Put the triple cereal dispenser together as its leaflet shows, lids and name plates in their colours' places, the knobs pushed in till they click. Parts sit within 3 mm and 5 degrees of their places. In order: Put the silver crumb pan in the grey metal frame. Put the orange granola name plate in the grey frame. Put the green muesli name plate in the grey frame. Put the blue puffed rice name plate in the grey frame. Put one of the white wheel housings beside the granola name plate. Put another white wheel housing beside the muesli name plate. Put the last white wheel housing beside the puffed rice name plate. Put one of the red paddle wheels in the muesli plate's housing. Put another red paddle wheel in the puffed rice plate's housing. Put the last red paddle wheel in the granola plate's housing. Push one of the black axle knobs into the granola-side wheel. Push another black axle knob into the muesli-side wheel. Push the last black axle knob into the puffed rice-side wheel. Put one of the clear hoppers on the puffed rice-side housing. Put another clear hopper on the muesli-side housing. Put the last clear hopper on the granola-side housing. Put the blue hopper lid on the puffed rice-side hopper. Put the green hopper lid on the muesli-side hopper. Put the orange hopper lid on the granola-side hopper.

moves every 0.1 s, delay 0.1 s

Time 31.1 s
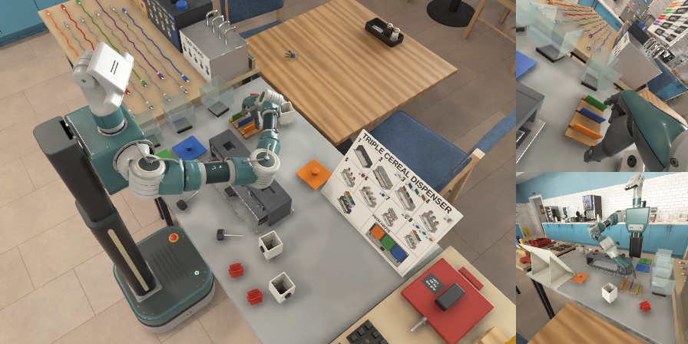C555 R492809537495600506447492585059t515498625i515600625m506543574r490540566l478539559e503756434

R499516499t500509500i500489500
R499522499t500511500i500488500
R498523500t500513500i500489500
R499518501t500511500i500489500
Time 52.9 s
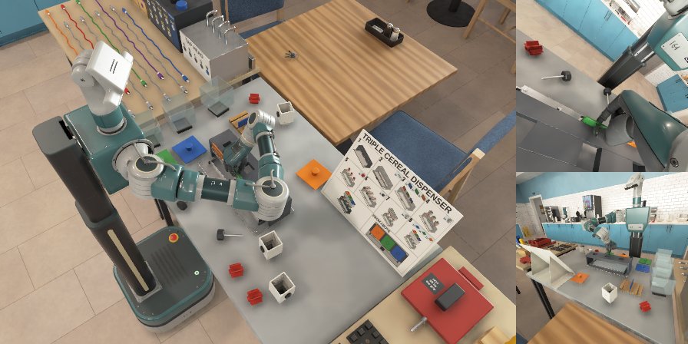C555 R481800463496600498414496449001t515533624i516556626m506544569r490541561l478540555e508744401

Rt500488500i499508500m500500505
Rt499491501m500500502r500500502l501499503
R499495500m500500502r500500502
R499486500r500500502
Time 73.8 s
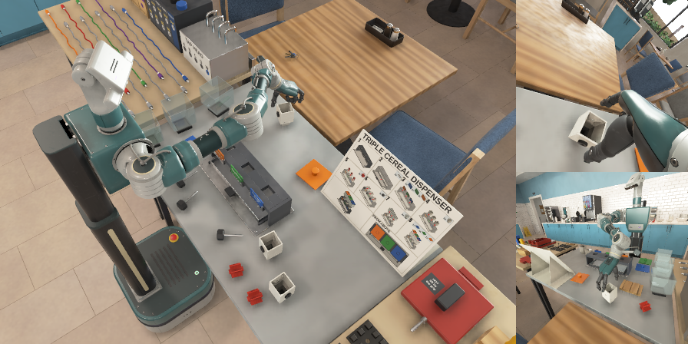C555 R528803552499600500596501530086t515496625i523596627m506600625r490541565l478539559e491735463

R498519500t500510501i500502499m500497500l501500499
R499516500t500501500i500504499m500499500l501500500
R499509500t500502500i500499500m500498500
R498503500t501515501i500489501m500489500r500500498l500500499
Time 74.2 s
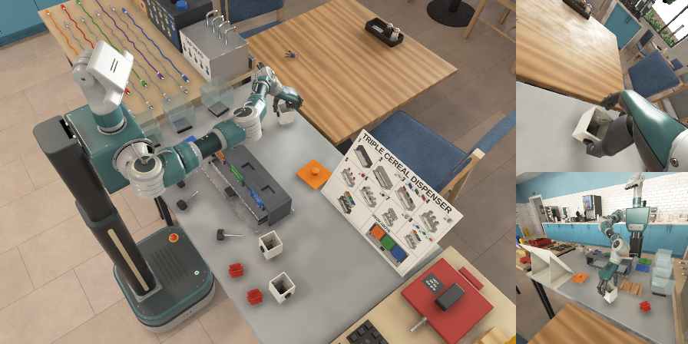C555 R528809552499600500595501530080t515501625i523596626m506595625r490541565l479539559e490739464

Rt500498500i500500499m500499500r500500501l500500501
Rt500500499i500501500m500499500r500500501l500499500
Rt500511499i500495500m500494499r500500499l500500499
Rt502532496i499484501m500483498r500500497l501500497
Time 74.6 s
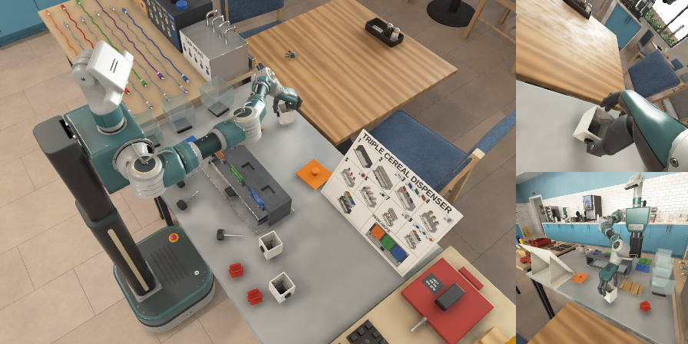C555 R528809552499600500595501530069t515507625i523592626m506590625r490541565l479539559e490739464

Rt500496499i500502499m500499500r500500501l500500501
Rt500495499i500505499m500498500
Rt500516497i500496500m500490499r500500501l500500501
Rt502537492i499483500m500482497r500500497l501500497
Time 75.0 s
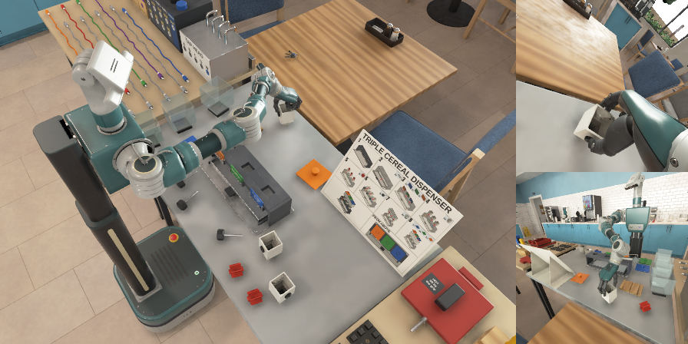C555 R528809552499600500595501530058t515514624i523589626m506584625r490540566l478539560e490739464

Rt504543487i499479499m499479495
R499498500t503539487m499476494r500500497
R499491500t503540486i499481497m499474493r500500497l501501497
R499482500e500487500
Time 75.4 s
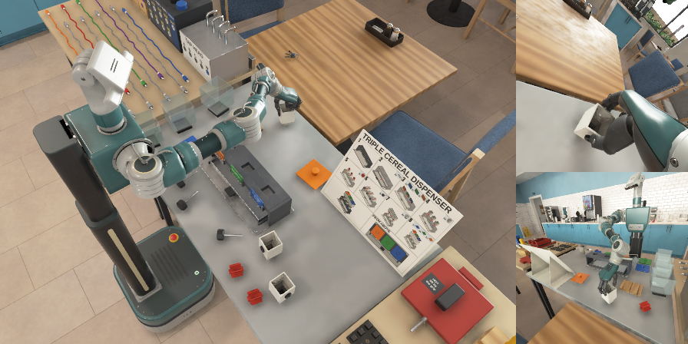C555 R528809552499600500595501530052t516518624i523585626m506584625r490540562l479539556e490739464

R498477499r500500497e502485500
R498478499t503539486i499482498m500475493r500501497l500500498
R498487499t502536488i499484499m500477494l500500498
Rt501533490i500486499m500479495r500501497
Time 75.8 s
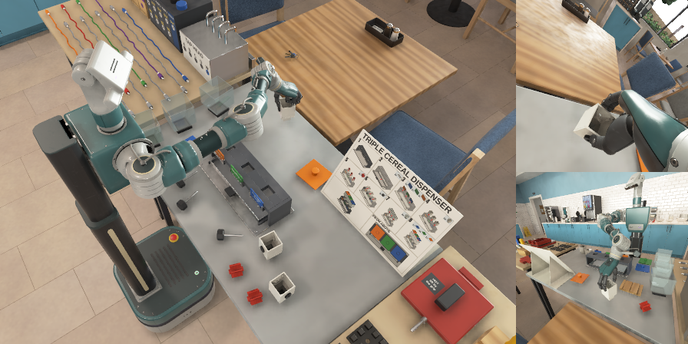C555 R528801552499600500595501530052t516518624i523585626m506584625r490541558l479540553e491733463

Rt501531491i500487499m500480495l500501499
Rt501530491r499501498l500501499
hold
R499497500t501530492i499488500r500501499l500501499
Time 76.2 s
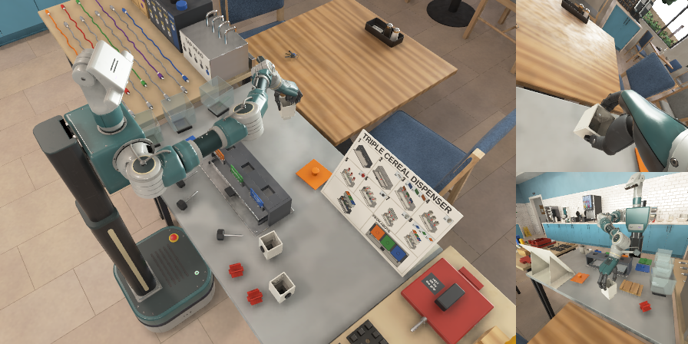C555 R528801552499600500595501530052t516517624i524585626m506584625r490542556l479541551e491733463

R499493500t501532491i499487499r500501499e498496502
R499485500t501534490i499486499m500479495e498487502
R498479500t502536488i499484498m499478494e498481502
R498473500t502537488m499477494e499478501
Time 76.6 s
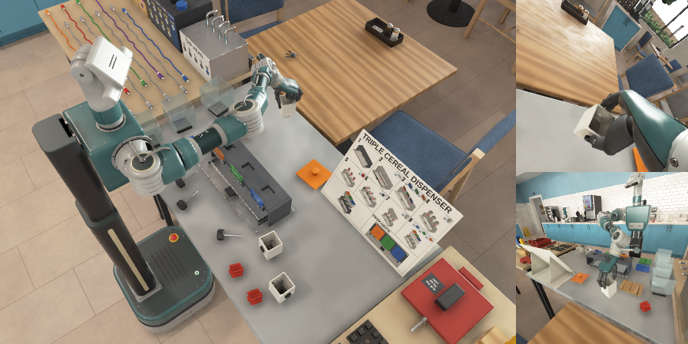C555 R528796552499600500595501530052t515517624i524585626m507584625r490543556l478542551e491729463

R498477499e499482501
R499478499t502535489i499485499m500478494e499482501
R499477499e499481501
R499475500e498478501
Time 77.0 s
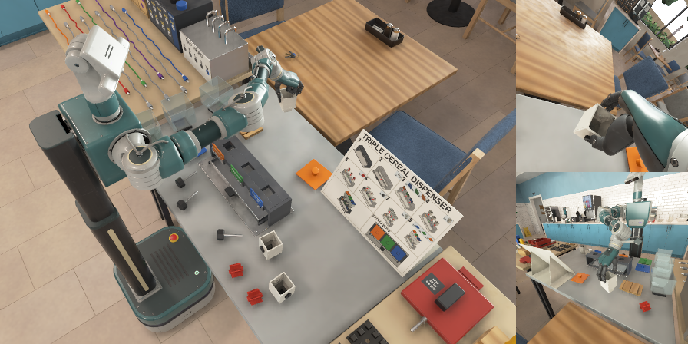C555 R528786552499600500595501530052t515517624i523585626m507584625r490543556l478542551e491720463

R498477500t502534490i499486499m499479495e498479502
R498480500e498483502
R498481500e498483501
R499479499e498480501
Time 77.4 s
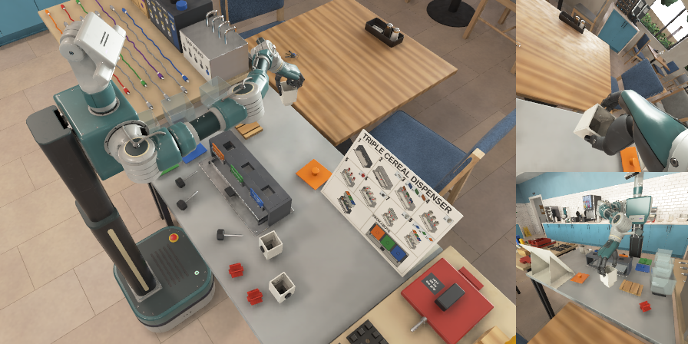C555 R528778552499600500595501530052t515517624i523585626m506584625r490543556l478542551e491712463

R499476499e498478502
R498475500e498478502
R498477500e498479502
R498481500e498483502
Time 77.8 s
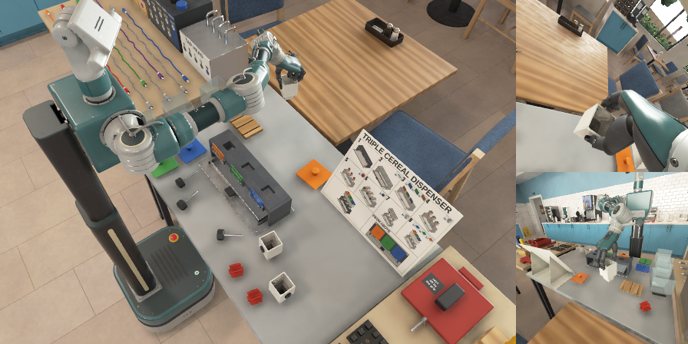C555 R528770552499600500595501530052t515517624i523585626m506584625r490543556l478542551e491704463

R498488500e497487502
Re497494503
hold
hold
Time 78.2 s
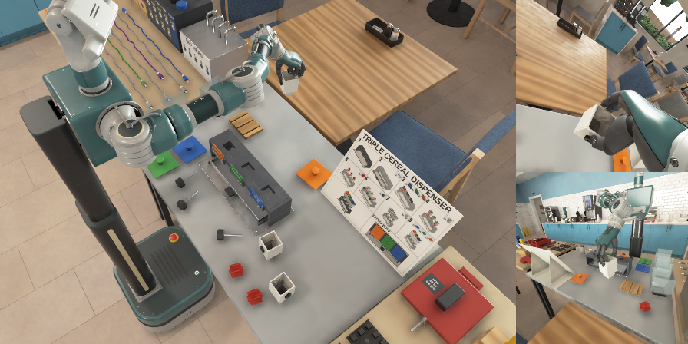C555 R528766552499600500596501530052t515517624i523585626m506584625r490543556l478542551e491698463

Re499503501
hold
R498498499
R493498493500498499500
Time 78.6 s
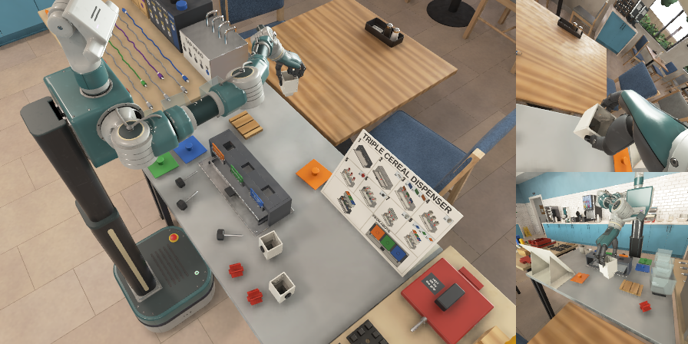C555 R528766552499600500595501530052t515517624i523585626m506584625r490543556l478542551e491699463

R484501485500497500500
R471504472499495500500
R459506462499493500500
R451508454499491500500e521488462
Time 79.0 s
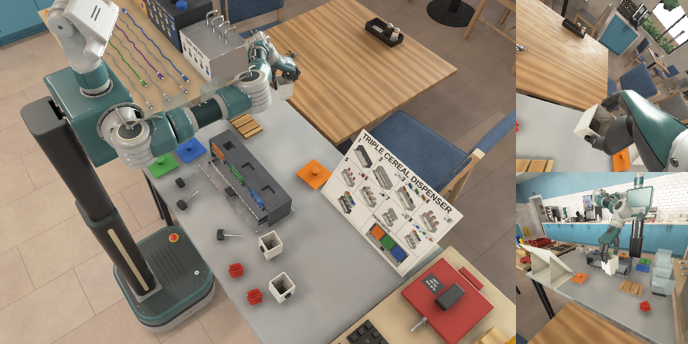C555 R519768543500600499593500536052t515517624i523585626m506584625r490543556l478542551e499696452

R448508451499490500500e518487461
R446509451499490501500e514491466
R445509451498490501500e511497470
R446509450498490501500e509498472
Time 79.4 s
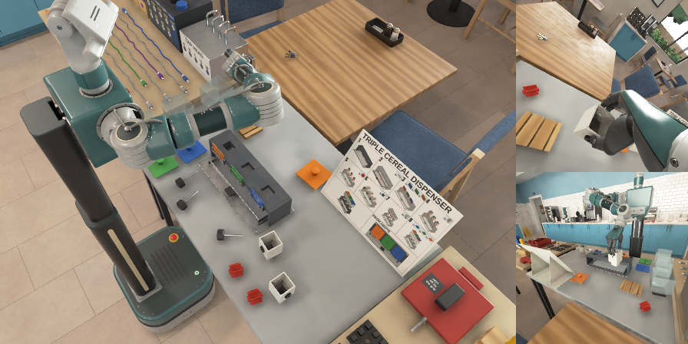C555 R499771522500600499588500548052t515517624i523585626m506584625r490543556l478542551e505692438

R447509450498490500500e507502476
R449510453499491500500e506504480
R451510456499492500500e504507486
R461509465499493500500e502505492
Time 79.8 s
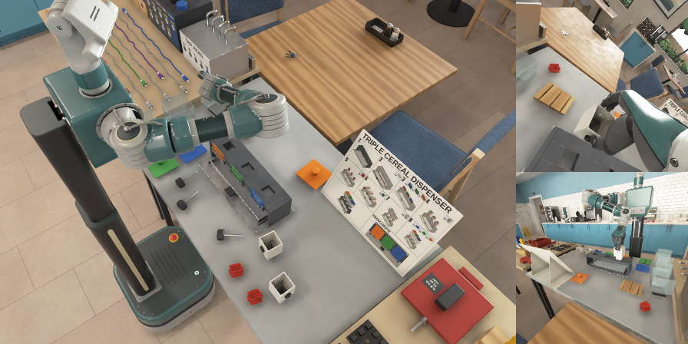C555 R479775503501600498581500559052t515517624i523585626m506584625r490543556l478542551e507693430

R472508475498495500500
R484506486499497500500
R490506493
R496503497499499501500
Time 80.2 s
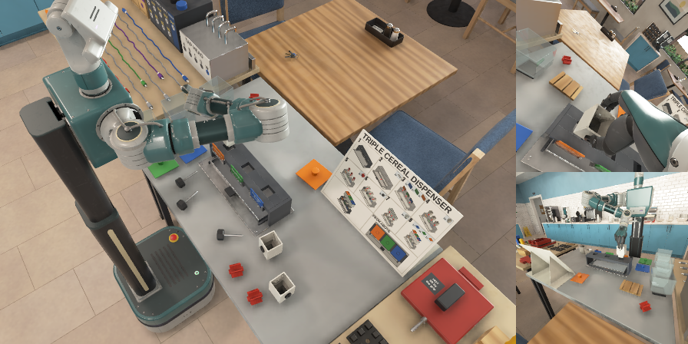C555 R472777496501600498578501563052t515517624i523585626m506584625r490543556l478542551e508695429

hold
hold
hold
R499506502500502499500
R499513503
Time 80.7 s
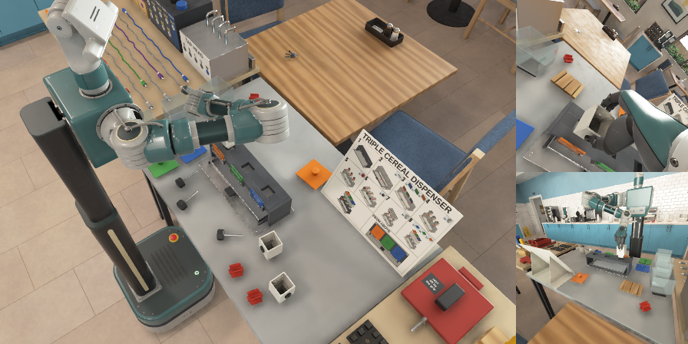C555 R471778495500600497577502563052t515517624i523585626m506584625r490543556l478542551e508696429

R499517503500502500500
R499516501
R498516500
R498515500e498509504
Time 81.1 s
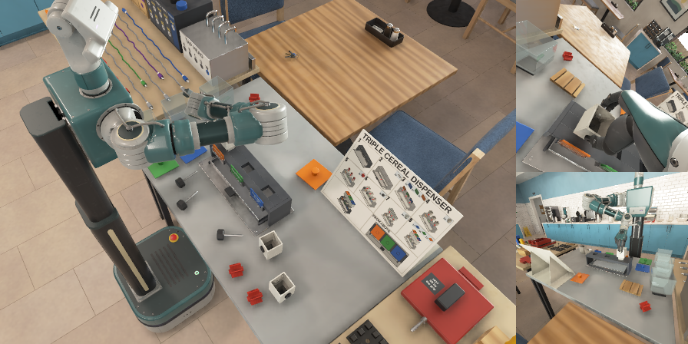C555 R472784496500600497579502561052t515517624i523585626m506584625r490543556l478542551e507701431

R498512500e498506504
R499508500
R499504500
hold
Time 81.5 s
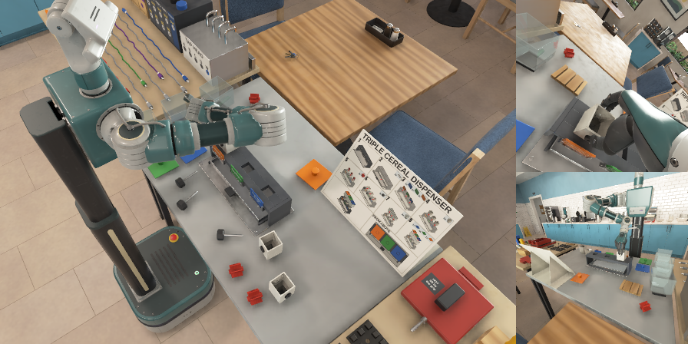C555 R471789496500600497579502561052t515517624i523585626m506584625r490543556l478542551e507703432

hold
Rt501518497i499493500m500489498
Rt500501500i500500501m500499500
Rt500499500i500501500m500501500
Rt500499500i500502500m500502500
Rt500499500i500502500m500502500
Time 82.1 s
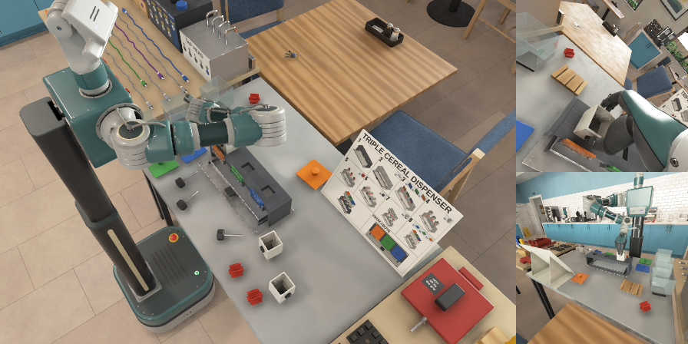C555 R471789496500600497579502561057t515514625i523587626m506586625r490543556l478542551e507703432

Rt500498500i500503500m500503500
Rt500488499i500508499m500508500r500499504l500499503
Rt500484499i500509499m500508500
Rt500490500i500505500m500505500r500498507l501498506
Ri501500500m500499500r500499504
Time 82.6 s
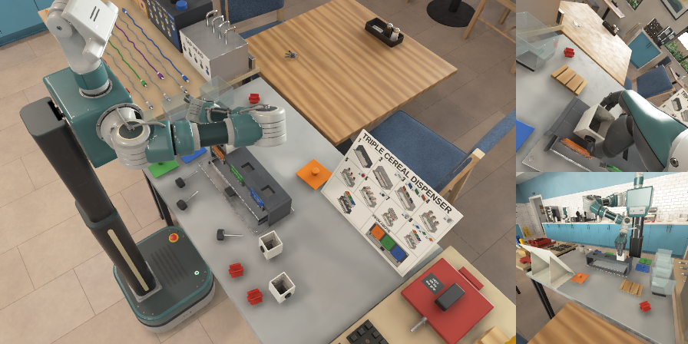C555 R472789496500600497579502561079t515501624i523596625m506594625r490541560l478540554e507703432

R498496500t500501500i500497500m500497500l500500503
R499490500i500496500r500500502l500500502
R499481500t500501500r500500502
R499474501r500500502
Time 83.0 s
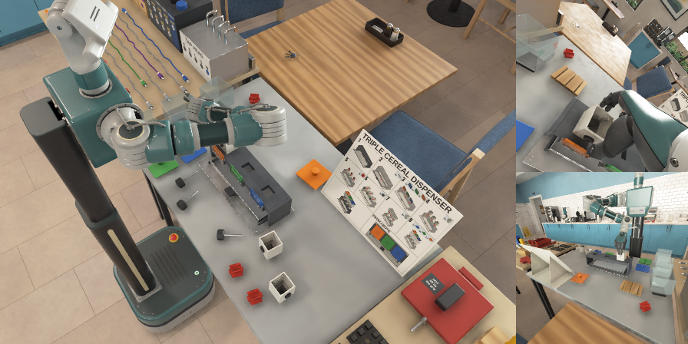C555 R472785496500600497579502561075t515502624i523592625m506592625r490541564l478540558e507701431

R498473501r500500502l500500501e502481496
R498478501e502484497
R498487500
R499495500
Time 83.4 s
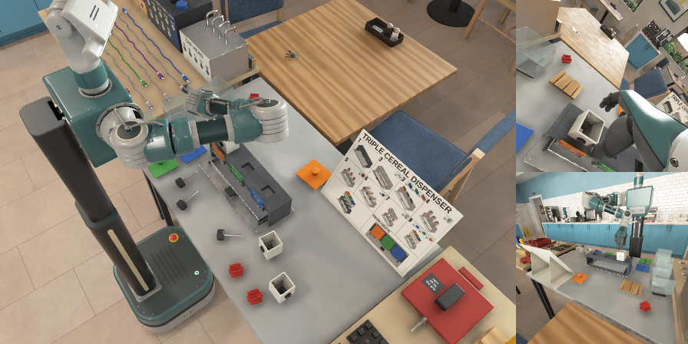C555 R471777496500600497579501561074t515502624i523592625m506591625r490541566l478539559e507696430

R499499500
hold
hold
B496499500
B487495500
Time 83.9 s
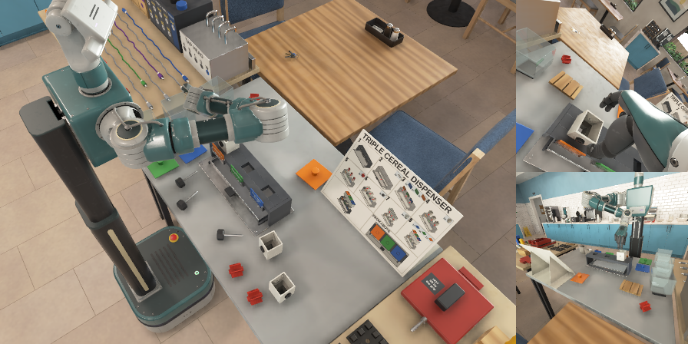C555 R472776496500600497579502561074t515502624i523592625m506591625r490541566l478540559e507695429

B472489500
B458484499
R497498496501500499500 B447480499
B441478498
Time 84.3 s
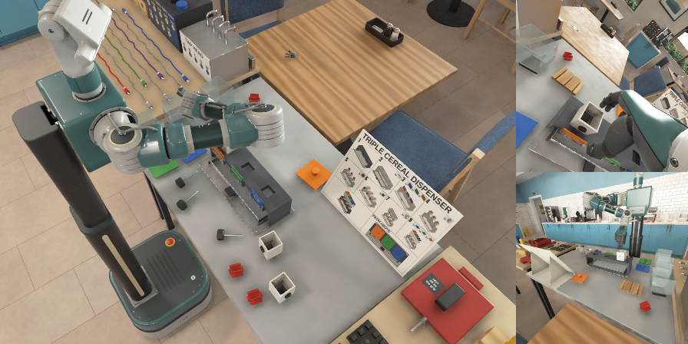C555 R465777486500600497579502561074t515502624i523592625m506591625r490541566l478540559e499695416

B441477499
B445479499
B454482500
B465487499
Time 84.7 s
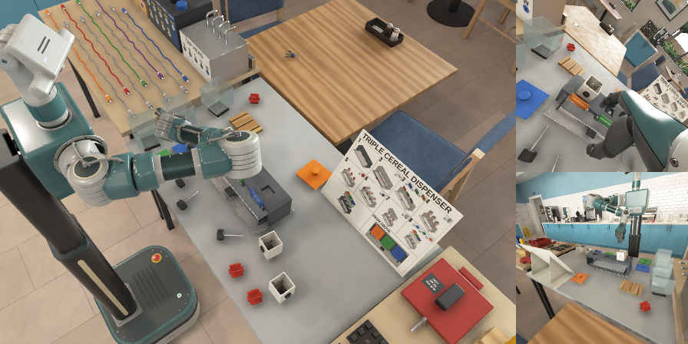C555 R451776464501600498579501561074t515502624i523592625m506591625r490541566l478540559e486695396

B480492500
hold
hold
hold
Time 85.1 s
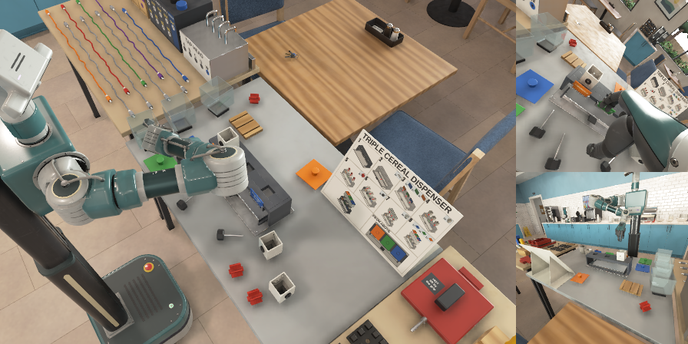C555 R447776457501600498579501561074t515502624i523592625m506591625r490541566l478540559e483695391

hold
hold
hold
hold
